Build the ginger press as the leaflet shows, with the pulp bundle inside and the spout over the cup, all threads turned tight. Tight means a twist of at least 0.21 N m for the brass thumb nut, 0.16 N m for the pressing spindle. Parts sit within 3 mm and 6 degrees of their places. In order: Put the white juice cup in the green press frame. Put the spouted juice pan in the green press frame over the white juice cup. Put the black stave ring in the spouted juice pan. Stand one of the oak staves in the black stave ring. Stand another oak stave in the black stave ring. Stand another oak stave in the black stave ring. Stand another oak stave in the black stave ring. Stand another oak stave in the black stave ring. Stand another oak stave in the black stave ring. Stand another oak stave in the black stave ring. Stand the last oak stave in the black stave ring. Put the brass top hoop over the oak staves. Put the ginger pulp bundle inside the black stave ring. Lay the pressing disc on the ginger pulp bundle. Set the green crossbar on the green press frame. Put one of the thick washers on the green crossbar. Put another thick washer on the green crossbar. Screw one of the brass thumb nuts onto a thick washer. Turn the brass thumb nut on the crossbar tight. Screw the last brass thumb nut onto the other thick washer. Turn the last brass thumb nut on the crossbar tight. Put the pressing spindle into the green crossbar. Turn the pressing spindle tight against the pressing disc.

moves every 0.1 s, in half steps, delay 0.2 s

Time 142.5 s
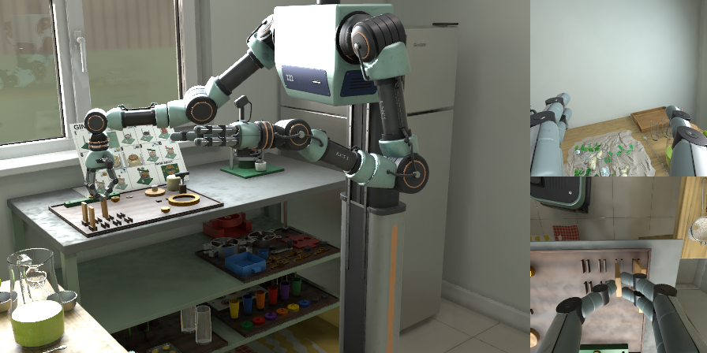C515 R371630701500600500425500434002t500490645i512509647m488510646e449563715 L461555547411491456455518587126t500575645i512426647m488426647e582589601

R524436515498418496500
R527440518498420496500
R525448513498428496500
R522460511497442497500
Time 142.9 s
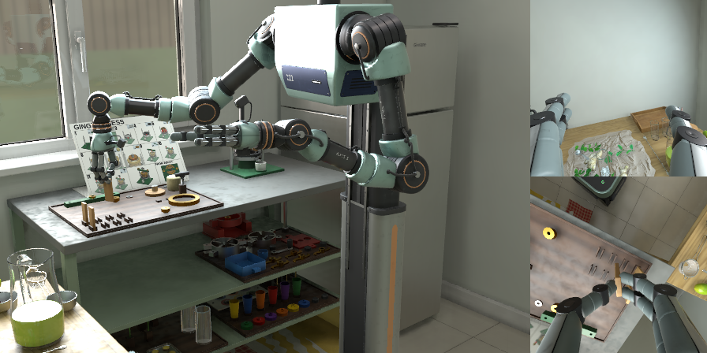C515 R375617704502600500468500405002t500490645i512509647m488510646e451564721 L461555547411491456455518587126t500575645i512426647m488426647e582589601

R518470507497458497500
R509482505498476499500
R504492501
hold
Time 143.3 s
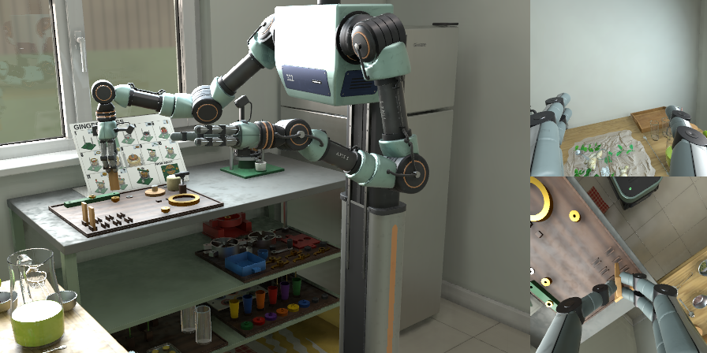C515 R379609706504600499505499400002t500490645i512509647m488510646e452565726 L461555547411491456455518587126t500575645i512426647m488426647e582589601

hold
B499499497
B496494489
B490488477
R503498505500500500500 B485481463
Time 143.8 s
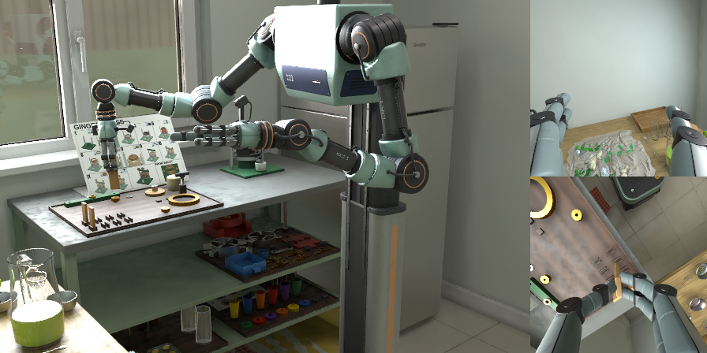C515 R379609706504600499506499400002t500490645i512509647m488510646e452564727 L461555547411492456455518587126t500575645i512426647m488426647e582589601

B479475451
B475470440
B471467433
B468464425
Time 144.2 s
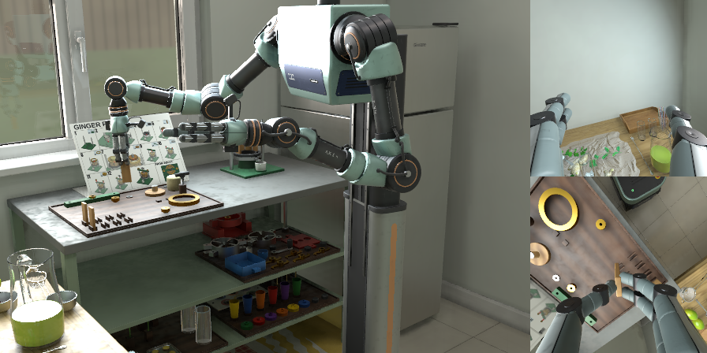C515 R385609730504600500496500400002t500490645i512509647m488510646e460565745 L452556564407492465464517592126t500575645i512426647m488426647e578589607

B466462421
B465461418
B466461419
B466462420
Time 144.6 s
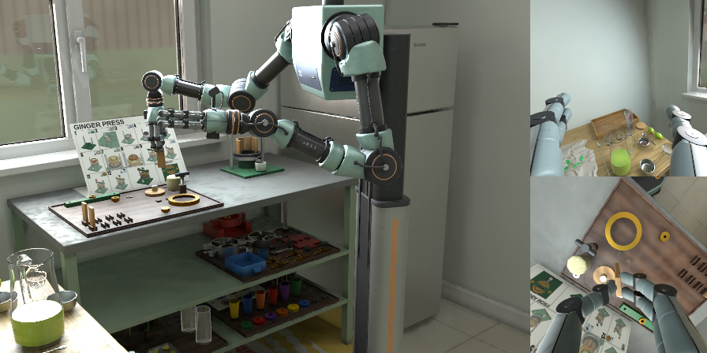C515 R403609776504600498479499402002t500490645i512509647m488510646e484565781 L439555601402492482480518596126t500575645i512426647m488426647e570589622

B468464425
B470466430
B475471440
B479475449
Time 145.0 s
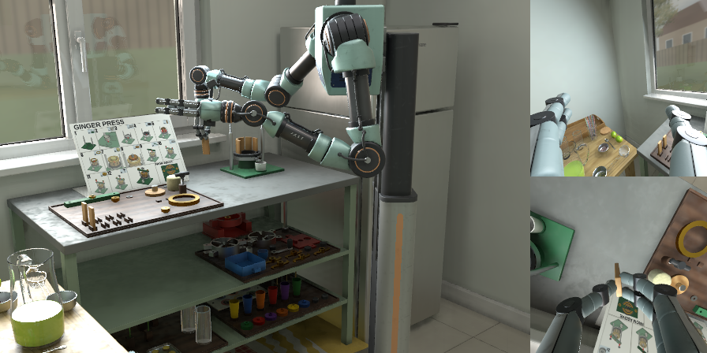C515 R443609834504600497455499411002t500490645i512509647m488510646e517564813 L433555655401492507505518598126t500575645i512426647m488426647e565589640

B484481461
B490487474
B495494486
hold
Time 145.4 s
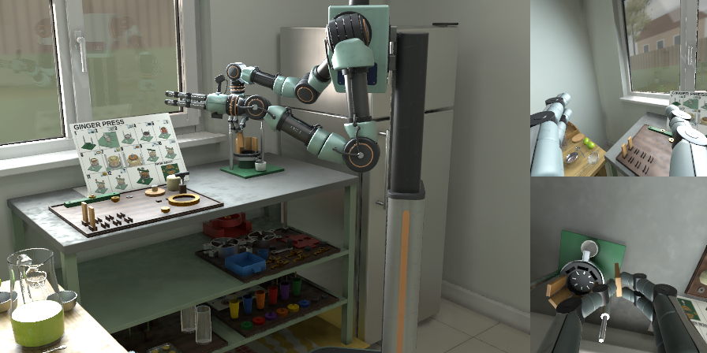C515 R473609862503600496442499419002t500490645i512509647m488510646e543564830 L437555686403491522520518596126t500575645i512426647m488426647e564589652

hold
hold
hold
hold
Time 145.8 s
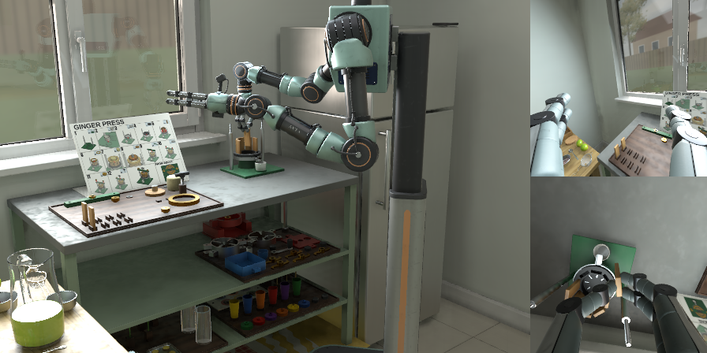C515 R478609865503600497440499420002t500490645i512509647m488510646e547564833 L437555691403492524522518596126t500575645i512426647m488426647e564589653

hold
hold
hold
hold
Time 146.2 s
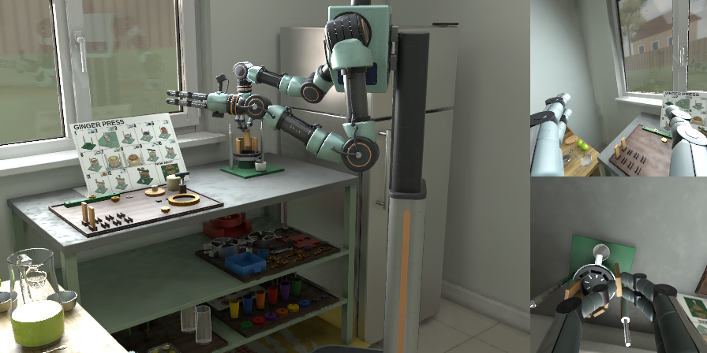C515 R478609865503600497440499420002t500490645i512509647m488510646e547564833 L437555691403491524523518596126t500575645i512426647m488426647e564589653

hold
R500508516500476503500
R496520533499452504500
R492528543499440507500
